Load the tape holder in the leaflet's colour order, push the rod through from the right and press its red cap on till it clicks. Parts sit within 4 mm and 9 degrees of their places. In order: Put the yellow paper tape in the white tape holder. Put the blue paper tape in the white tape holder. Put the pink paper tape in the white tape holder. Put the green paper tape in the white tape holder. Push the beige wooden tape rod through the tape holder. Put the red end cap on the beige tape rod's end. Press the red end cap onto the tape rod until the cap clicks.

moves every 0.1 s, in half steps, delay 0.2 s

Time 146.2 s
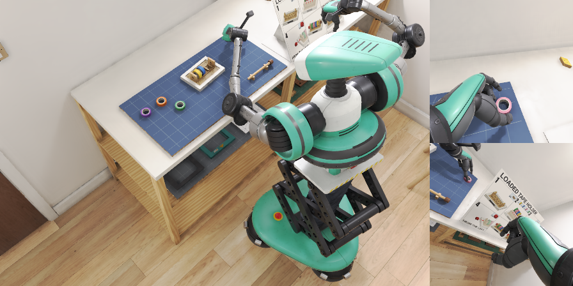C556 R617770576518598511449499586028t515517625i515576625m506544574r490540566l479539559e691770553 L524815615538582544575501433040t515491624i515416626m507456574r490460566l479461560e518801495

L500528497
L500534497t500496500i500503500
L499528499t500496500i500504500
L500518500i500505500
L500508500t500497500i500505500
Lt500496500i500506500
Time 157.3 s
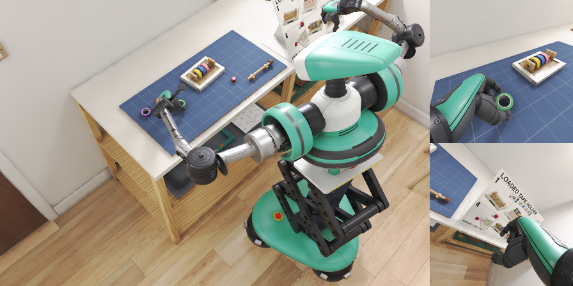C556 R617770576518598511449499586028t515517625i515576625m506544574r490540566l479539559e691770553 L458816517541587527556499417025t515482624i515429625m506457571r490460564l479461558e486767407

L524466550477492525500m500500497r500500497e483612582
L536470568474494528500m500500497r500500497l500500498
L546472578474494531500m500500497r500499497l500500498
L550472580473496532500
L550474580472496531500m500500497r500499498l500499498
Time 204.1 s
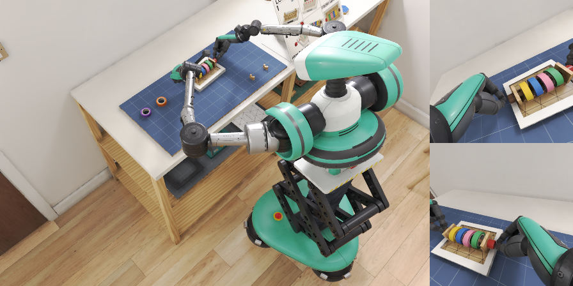C556 R498817582456577454427499568000t513542624i516553626m506544574r490540566l479539559e618772561 L465816546514598516573501432000t510456623i517450625m507455563r490457556l478459551e479770435

R501488501t504520491i504482491r500500498l500500498 L500490500t507479490i504523488m500500501
R503470503t503502498i501498498m500499500l501500500 L499470496t506497498i501504497m500501505r500502503l500500502
R506448506t503481501i499517501m500500502r500500502l500500502 L496448493t504519501i498482501m500502508r500501505l501503505
R508434509t502473501i498524501 L493432490t503526501i497473500m499500506r500502506l500502505
R511426511t501477501m500500502r500500502l500500502 L489426489t502523501i498477500m499500506l500501503
R511430514 L487428487m500501503r500500502l500500502
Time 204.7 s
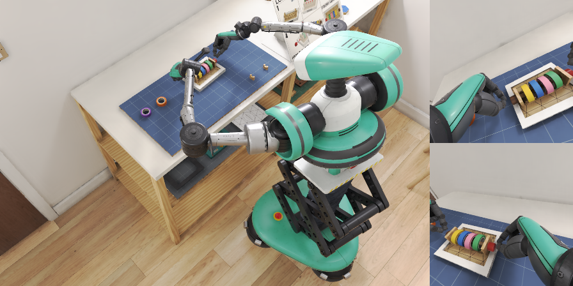C556 R499810583456577454427499568002t515535624i516560625m506544573r490540565l479539558e619768561 L465809545514598516573501432001t514465624i516442625m507457569r490459560l478460555e479769434

R511440514 L490442487i500497500m500501503r500500502l501500502
R510456510 L494458491r500500502
R507474504 L496474496r500500502l501500502
L499488499r500500502
Ll500500501
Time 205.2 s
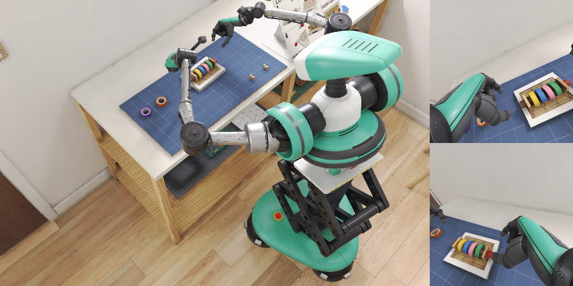C556 R502795586456577454427498568028t515517624i515577626m506543574r490540566l479539560e621763562 L462795542514598516573501432027t515483624i515424625m506457574r490459564l479461558e479766433

hold
R500498500
L501498499
hold
hold
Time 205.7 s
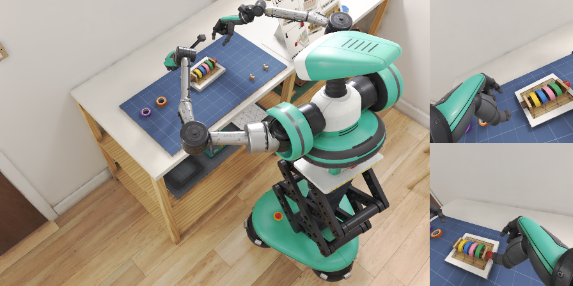C556 R502794586456577454427499568028t515517624i515577626m506543574r490540566l479539560e621763562 L462794542514598516573501432028t515483624i515424625m506457574r490459566l479461559e479766434

hold
hold
hold
hold
hold
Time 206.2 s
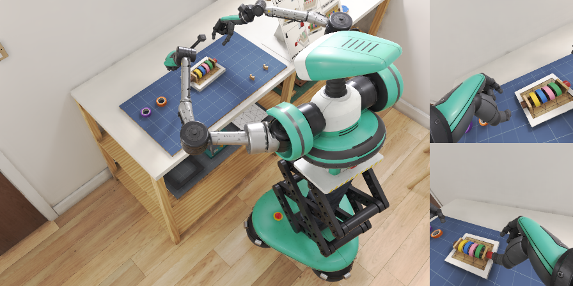C556 R502794586456577454427499568028t515517624i515577626m506543574r490540566l479539560e621763562 L462794542514598516573501432028t515483624i515424625m506457574r490459566l479461559e479766433

done
